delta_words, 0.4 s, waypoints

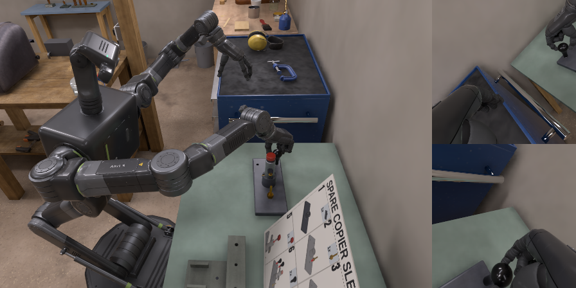R 178 723 807, 1 100 1, 90 -1 44, 18, tips 16 25 124, 15 71 125, 7 45 69, -10 42 62, -22 40 57. L 39 558 1093, 0 100 0, -95 0 30, 96, tips 15 12 123, 21 -106 124, 4 -106 125, -13 -107 122, -28 -104 102. Base. Camera 1617, -4 64 77, 100 6 0

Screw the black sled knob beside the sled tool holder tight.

R right 0 tipaway 0 close 7t479506500i519494500m500500499r500500499l500500500 L right 0 tipaway 0 B500500500
